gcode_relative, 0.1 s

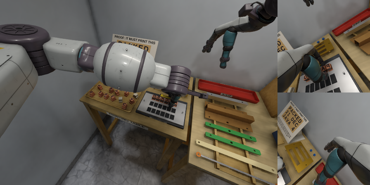R 685 -369 257, 0 0 -100, 100 0 0, 119, tips 21 -14 152, 30 130 154, 6 130 155. L 603 -199 44, -1 0 -100, -93 35 0, 13, tips 21 -35 153, 23 -82 155, 9 -54 86. Base. Head -3 46. Camera 243 -4 491, 70 -3 -72, -5 -100 0

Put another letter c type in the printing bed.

T2 G91 G1 X0.0 Y0.0 Z0.0 A0.0 B0.0 C0.0 S13.3
T2 M100 (middle) 0.0 -0.5 2.0
